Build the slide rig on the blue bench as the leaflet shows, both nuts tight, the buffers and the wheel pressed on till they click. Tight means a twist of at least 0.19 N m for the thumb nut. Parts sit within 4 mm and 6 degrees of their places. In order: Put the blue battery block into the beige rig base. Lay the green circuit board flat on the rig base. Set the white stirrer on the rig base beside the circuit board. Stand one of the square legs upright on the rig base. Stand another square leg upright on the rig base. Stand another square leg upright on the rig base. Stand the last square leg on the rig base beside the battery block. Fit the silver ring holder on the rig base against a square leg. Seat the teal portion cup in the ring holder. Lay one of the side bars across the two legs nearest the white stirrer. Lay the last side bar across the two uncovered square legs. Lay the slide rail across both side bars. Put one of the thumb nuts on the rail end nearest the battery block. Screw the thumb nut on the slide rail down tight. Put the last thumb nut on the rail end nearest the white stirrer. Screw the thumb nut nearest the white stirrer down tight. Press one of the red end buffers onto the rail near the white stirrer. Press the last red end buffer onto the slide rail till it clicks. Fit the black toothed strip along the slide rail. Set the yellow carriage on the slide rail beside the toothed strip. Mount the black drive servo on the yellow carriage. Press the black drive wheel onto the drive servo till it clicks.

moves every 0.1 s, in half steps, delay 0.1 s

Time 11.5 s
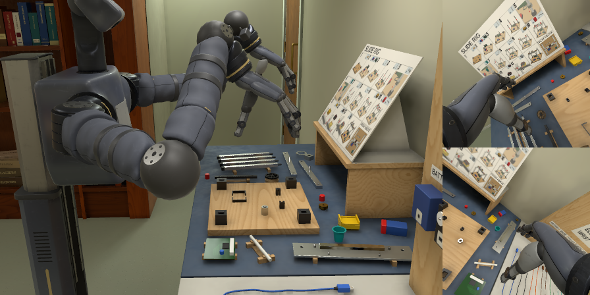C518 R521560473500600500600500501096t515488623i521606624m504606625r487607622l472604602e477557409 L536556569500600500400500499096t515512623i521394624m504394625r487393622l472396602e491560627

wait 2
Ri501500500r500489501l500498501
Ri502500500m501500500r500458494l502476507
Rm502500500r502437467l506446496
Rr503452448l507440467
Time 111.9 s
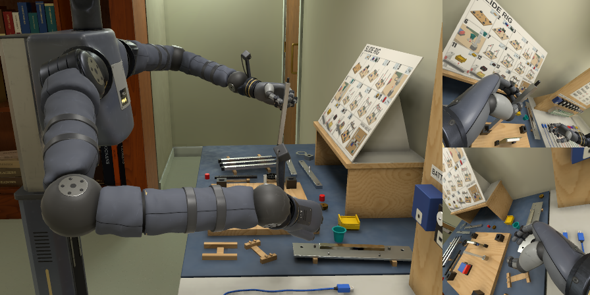C518 R534603460483547587597524506036t515522624i524572625m506573625r490540566l479539560e441567399 L545562560509521403400503491006t516462622i522440624m505441623r490457556l478458551e458541656

L505498426m500516491
L503500422
L500502425
L500498425
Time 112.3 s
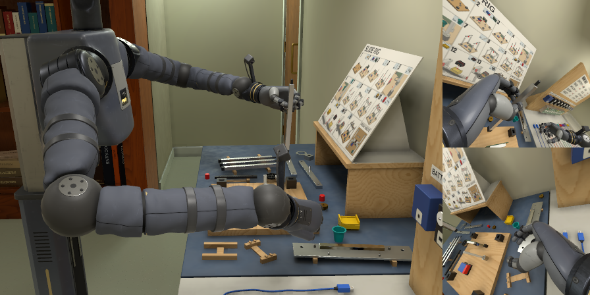C518 R534603460483547587597524506036t515522624i524572625m506573625r490540566l479539560e441567399 L545562543507519402400506494006t516462622i522440625m505441623r490457556l478458551e464560647

L502496424e530566443
L503496422e534554439
L507498421e534548433
L509498422e534542430
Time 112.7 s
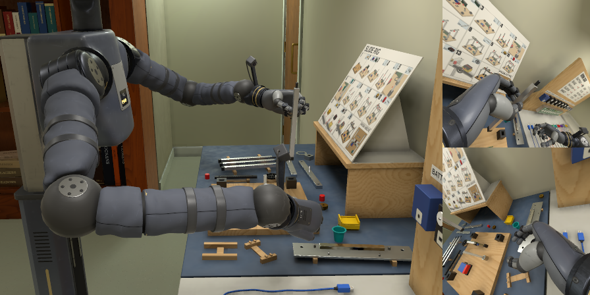C518 R534603460483547587597524506036t515522624i524572625m506573625r490540566l479539560e441567399 L546562526508519402400506493006t516462622i522440625m506441623r490457556l478458551e471572634

L505500424e529536430
L503500425t502469484e526534430
L505500424e524530426
L503510431e517528433
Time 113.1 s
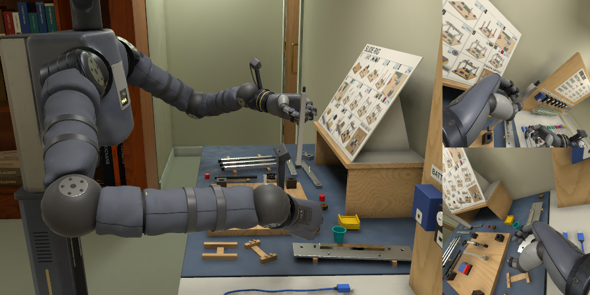C518 R534603460483547587597524506036t515522624i524572625m506573625r490540566l479539560e441567399 L548562511508519402400506493006t516462622i522440624m506441623r490457556l478458551e476577623

L505524443e506526445
L504544462e494530460
L500562480e481534476
L497570492e474532486
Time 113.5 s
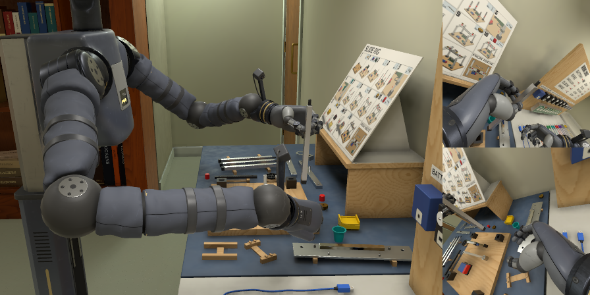C518 R534603460483547587597524506036t515522624i524572625m506573625r490540566l479539560e441567399 L548571500508519402400506493006t515462622i522440624m506441623r490457556l478458551e477585609

L499566499e477526492
L500552500e483520495
L500536500e487514496
L500518500e494506497
